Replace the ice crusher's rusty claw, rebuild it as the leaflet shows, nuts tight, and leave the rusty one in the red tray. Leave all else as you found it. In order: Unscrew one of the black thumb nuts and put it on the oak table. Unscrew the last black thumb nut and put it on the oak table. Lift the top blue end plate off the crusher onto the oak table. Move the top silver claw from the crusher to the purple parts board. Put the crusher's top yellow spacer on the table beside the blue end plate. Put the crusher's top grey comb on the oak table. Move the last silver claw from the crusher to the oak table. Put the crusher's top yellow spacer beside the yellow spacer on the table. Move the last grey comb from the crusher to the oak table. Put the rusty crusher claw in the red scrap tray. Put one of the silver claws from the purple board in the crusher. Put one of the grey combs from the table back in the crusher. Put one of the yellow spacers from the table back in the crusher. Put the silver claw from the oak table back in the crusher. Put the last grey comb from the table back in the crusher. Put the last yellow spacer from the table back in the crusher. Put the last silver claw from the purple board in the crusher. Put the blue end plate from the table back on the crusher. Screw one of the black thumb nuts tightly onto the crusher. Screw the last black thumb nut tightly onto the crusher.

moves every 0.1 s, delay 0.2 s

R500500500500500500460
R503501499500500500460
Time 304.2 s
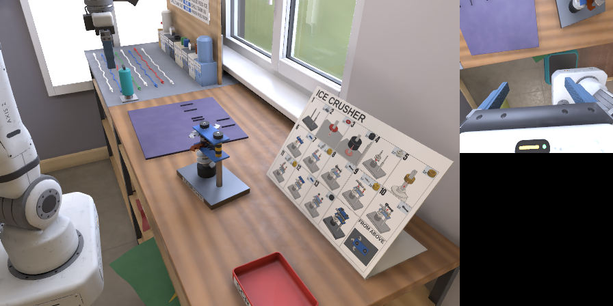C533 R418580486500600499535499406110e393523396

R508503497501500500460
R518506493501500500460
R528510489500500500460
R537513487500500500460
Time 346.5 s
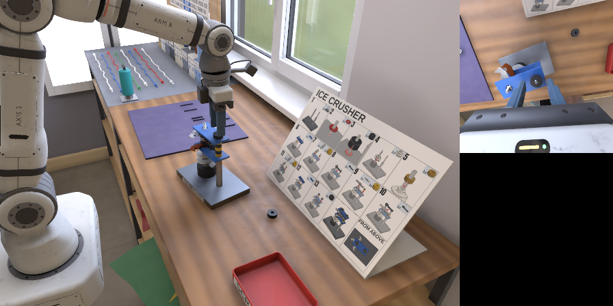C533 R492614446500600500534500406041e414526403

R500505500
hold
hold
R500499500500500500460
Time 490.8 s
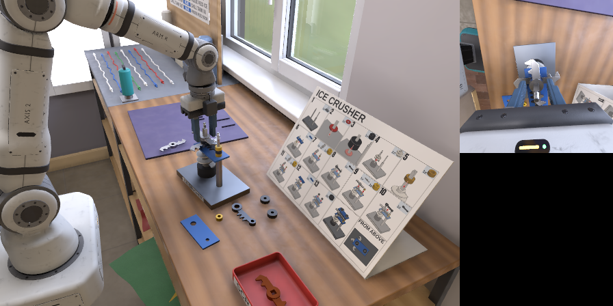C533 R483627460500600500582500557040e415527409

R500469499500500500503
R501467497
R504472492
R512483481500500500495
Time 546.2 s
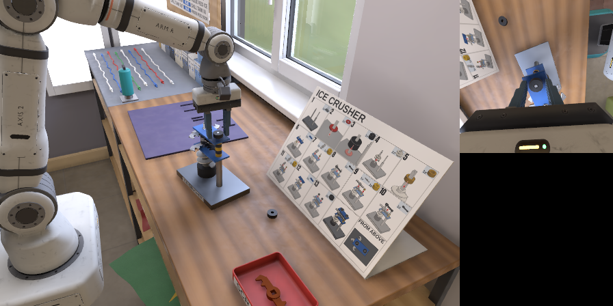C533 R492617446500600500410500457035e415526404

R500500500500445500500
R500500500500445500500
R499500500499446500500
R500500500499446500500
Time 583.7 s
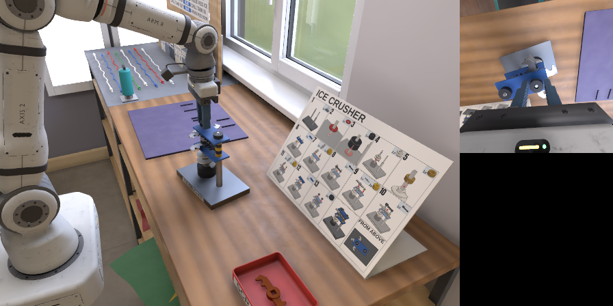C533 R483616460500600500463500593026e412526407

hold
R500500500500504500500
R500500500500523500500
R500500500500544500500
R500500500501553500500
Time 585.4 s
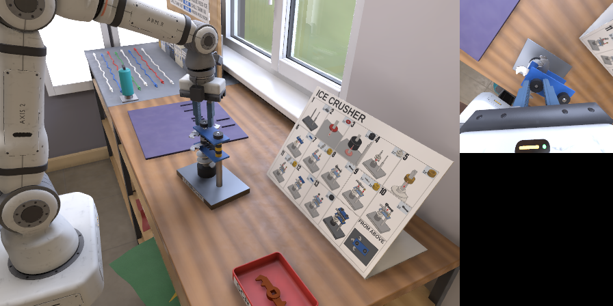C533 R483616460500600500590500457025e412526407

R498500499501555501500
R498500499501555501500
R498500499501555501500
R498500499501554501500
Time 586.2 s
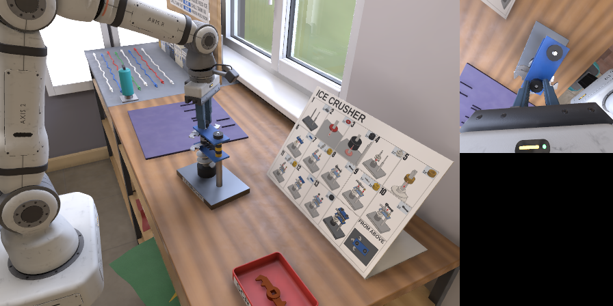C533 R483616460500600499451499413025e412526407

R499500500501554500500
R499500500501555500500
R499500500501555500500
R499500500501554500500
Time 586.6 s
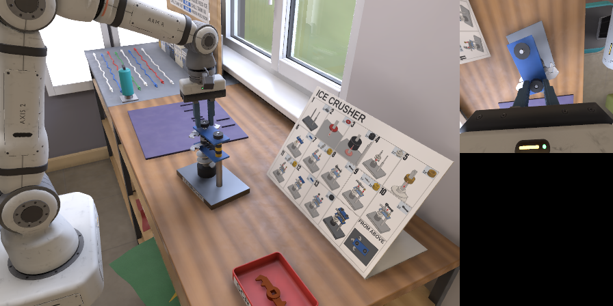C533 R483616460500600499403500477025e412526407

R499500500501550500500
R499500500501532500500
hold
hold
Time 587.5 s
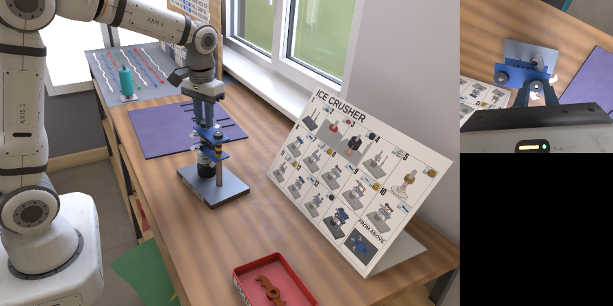C533 R483616460500600499422500562025e412526407

hold
hold
R500499500500488500500
R500499500500466500500
R500500500500451500500
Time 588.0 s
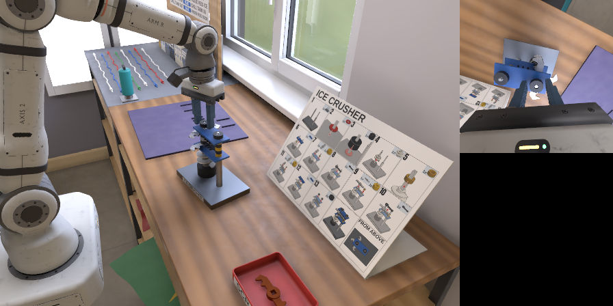C533 R483617460500600500422500562035e412526407

R500500500500446500500
R500500500500446500500
R500500500500446499500
R500500500500445499500
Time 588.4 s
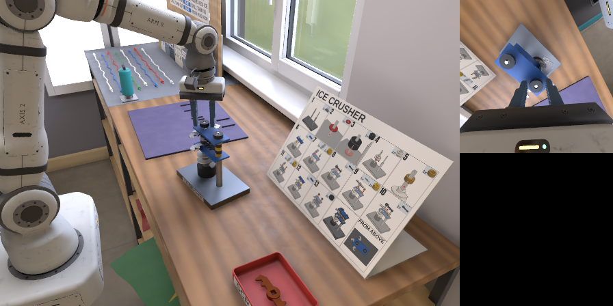C533 R483616460500600500400500503035e412526407

R499499500499445500500
R500500500499446500500
R500500500500446500500
R500500500500445500500
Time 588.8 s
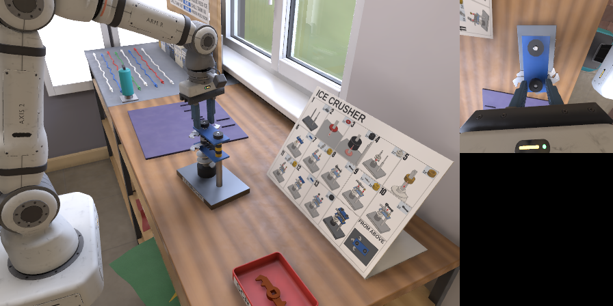C533 R483616460500600500430500429035e412526407

R500500500499445500500
R500500500499446500500
R500500500500446500500
R500499500500446500500
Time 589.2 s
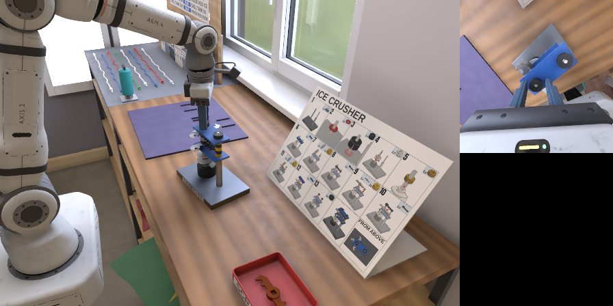C533 R483616460500600500505500400035e412526407

R500499500500445499500
R500500500500445499500
R499500499499446500500
R500500500499446500500
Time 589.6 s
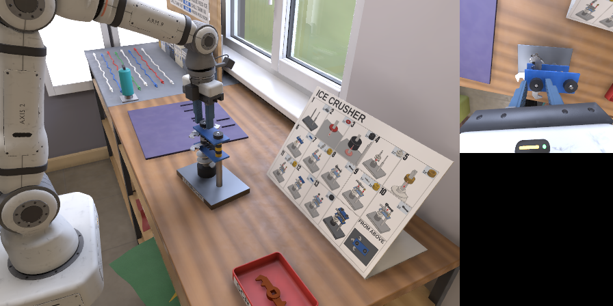C533 R483616460500600500576500435035e412526407

R500500500500445500500
R500500500500445499500
R500500500500446499500
R500500500499446500500
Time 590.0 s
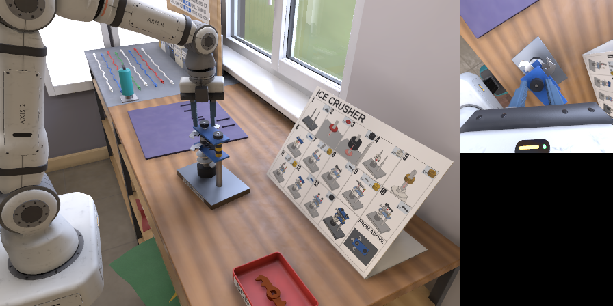C533 R483616460499600500599501512035e412526407

R500500500499446500500
R500499500500445500500
R500499500500445499500
R500500500500446499500
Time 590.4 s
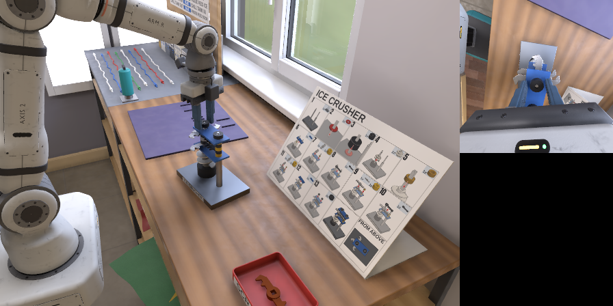C533 R483617460500600500559501581035e412526407

R499500500500446500500
R500500500500458500500
R500500500500479500500
R500500500
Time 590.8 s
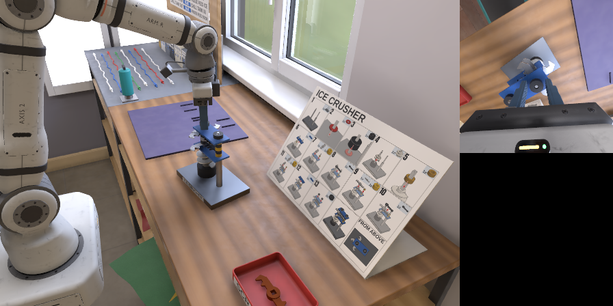C533 R482616460500600500481500598035e412526407

hold
R500500500500501500465
hold
hold
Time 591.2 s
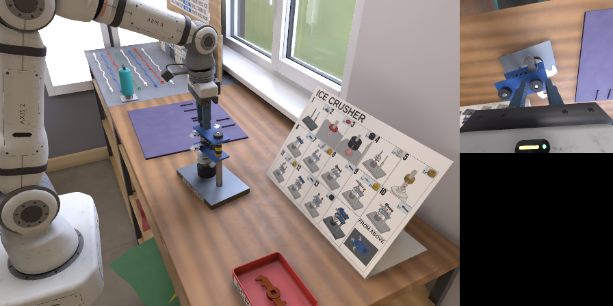C533 R483616460500600500463500593035e412526407

hold
hold
hold
hold
R500499500
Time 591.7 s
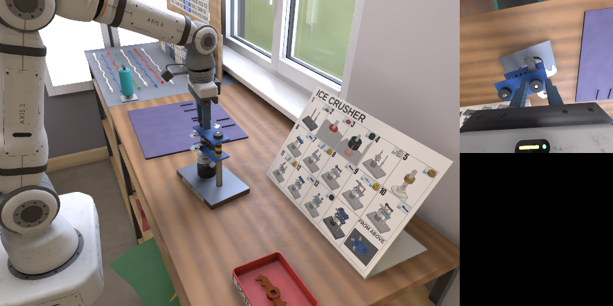C533 R483617460500600500463500593030e412526407

hold
hold
R500499500500512500500
R500499500500534500500
R500499500500549500500
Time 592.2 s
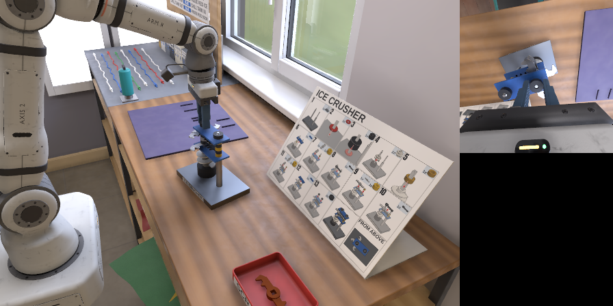C533 R483617460500600500466500594025e412526407

R500499499500554500500
R500499499501555500500
R500499499501554500500
R500499499501554500500
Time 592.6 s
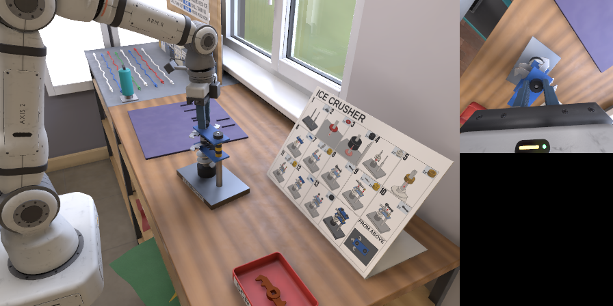C533 R483617460500600500536500593025e412526407

R500499499501555500500
R500499499501555500500
R500499499501555500500
R499499499501554500500
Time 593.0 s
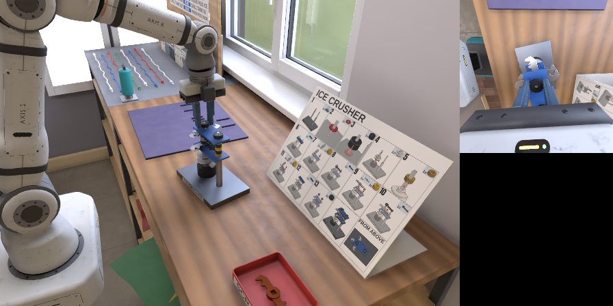C533 R483617460500600500593500537025e412526407

R499499498501554500500
R499499498501555500500
R499499499500555501500
R499499499500554501500
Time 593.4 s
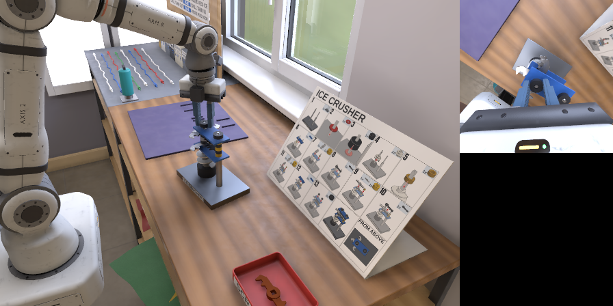C533 R483617460500600500590500457025e412526407

R498499499501554501500
R498499499501555501500
R498499499501555501500
R498499499501555501500
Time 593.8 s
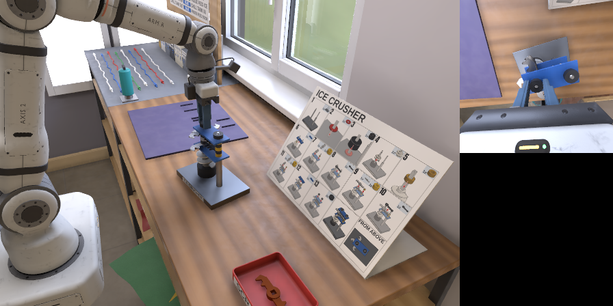C533 R483617460500600500530499405025e412526407

R498499499501554501500
R498499500501554500500
R498499500501555500500
R498499500502555500500
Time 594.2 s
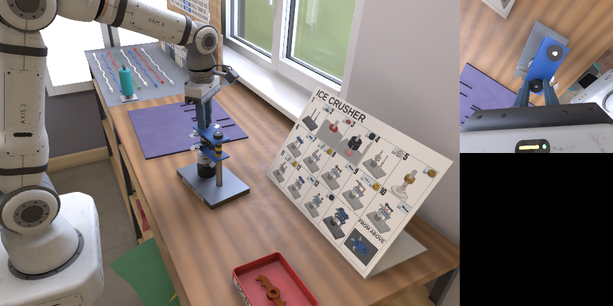C533 R483617460500600499451499413025e412526407

R499499500502555500500
R499499500501555500500
R499499500501554500500
R499499500501554500500
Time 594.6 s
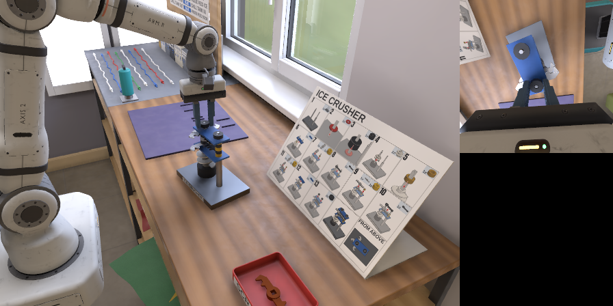C533 R483617460500600500403500478025e412526407

R499499500501555500500
R499499500501542500500
R500499500501520500500
hold
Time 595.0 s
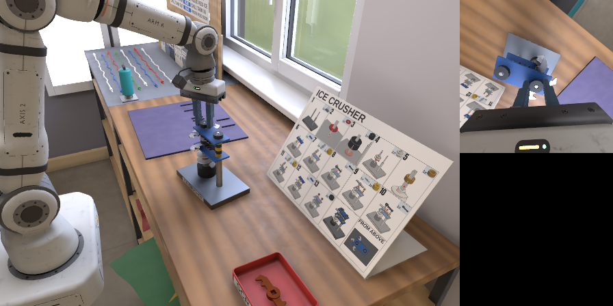C533 R483617460500600500416500554025e412526407

R500499500500501500500
hold
hold
R500499500500500500514
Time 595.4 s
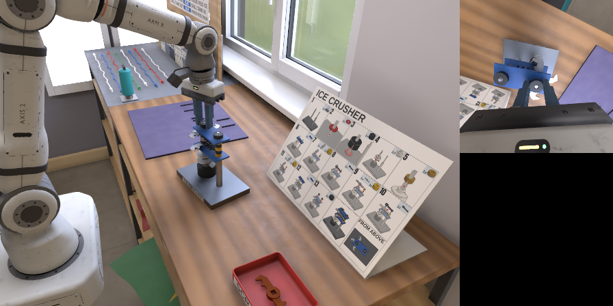C533 R483617460500600500422500563025e412526407

R500499500500500500510
hold
hold
R499500500500487500500
R499500500500466500500
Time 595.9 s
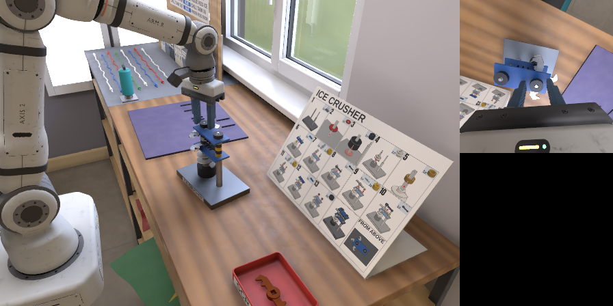C533 R483617460500600500422500563038e412526407

R500500500500451500500
R500500500500446500500
R500500500500445500500
R500500500500445499500
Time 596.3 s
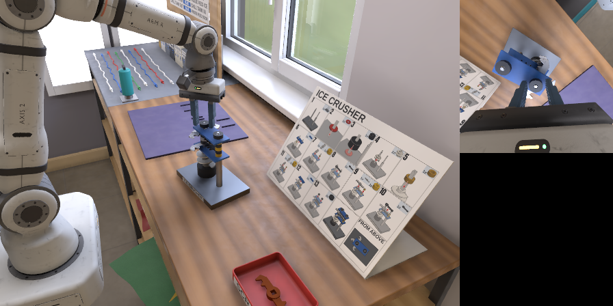C533 R482617460500600500403500523035e412526407

R500500500500446499500
R500500500499446500500
R500500500499445500500
R500500500500445500500
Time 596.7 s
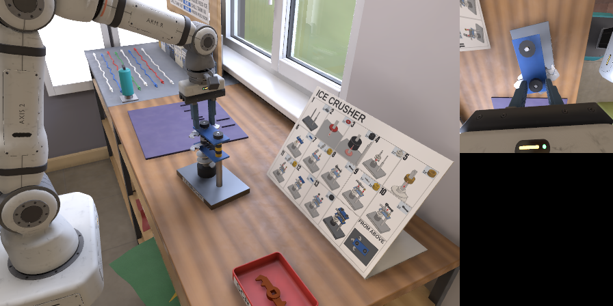C533 R483617460500600500417500445035e412526407

R500499499500446500500
R500499500499446500500
R500500500499446499500
R500500500500445500500
